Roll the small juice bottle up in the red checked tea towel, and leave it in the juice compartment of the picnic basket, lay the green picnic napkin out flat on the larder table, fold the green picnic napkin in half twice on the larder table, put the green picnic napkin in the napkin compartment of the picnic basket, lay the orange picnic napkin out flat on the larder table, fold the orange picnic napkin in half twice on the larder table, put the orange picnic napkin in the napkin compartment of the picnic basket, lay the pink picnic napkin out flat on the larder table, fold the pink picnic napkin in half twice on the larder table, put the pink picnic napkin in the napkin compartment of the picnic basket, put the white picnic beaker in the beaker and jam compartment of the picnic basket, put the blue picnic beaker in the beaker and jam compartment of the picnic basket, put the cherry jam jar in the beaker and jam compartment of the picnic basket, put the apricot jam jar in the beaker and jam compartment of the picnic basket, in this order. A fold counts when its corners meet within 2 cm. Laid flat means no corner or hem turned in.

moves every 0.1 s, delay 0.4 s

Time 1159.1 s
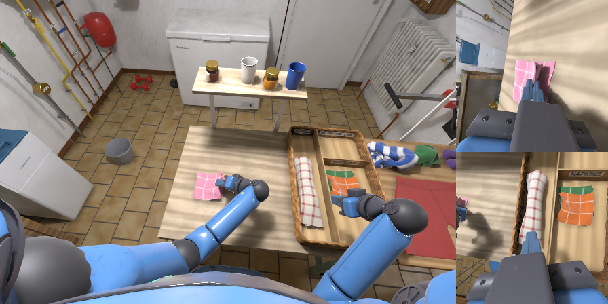C553 R589657319488585551599504516000e552653240 L490695355435561545566575493002e469648275 E506554

hold
hold
hold
L501500500
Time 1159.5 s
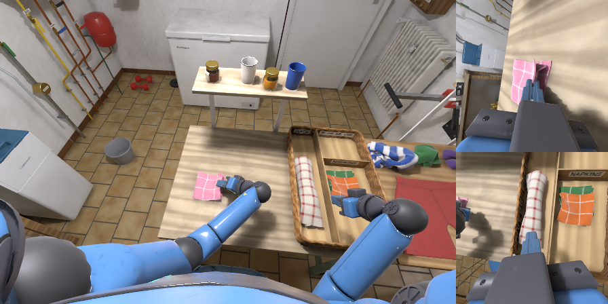C553 R589657319488585551599504516000e552653240 L491696354434560545564576493002e471647275 E506554

hold
L501500499
hold
L501500499
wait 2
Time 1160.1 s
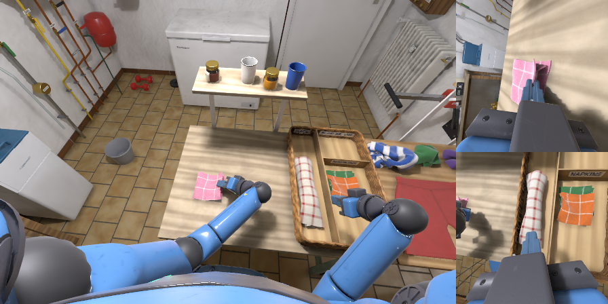C553 R589657319488585551599504516000e552653240 L491696354434560545564576493002e471647275 E506554

hold
hold
L500500500500500500514
L500500500500500500512
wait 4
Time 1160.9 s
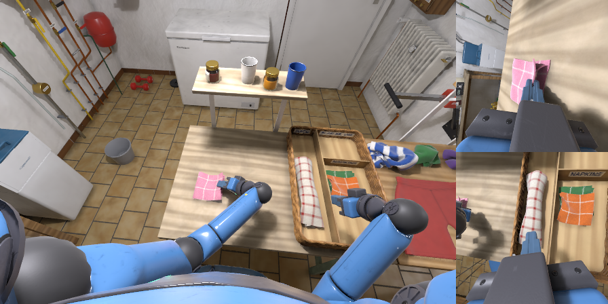C553 R589657319488585551599504516000e552653240 L491697354434560545564576493002e471647276 E506554

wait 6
L501499499
L503498498
L505497497
L506497497
L507496496
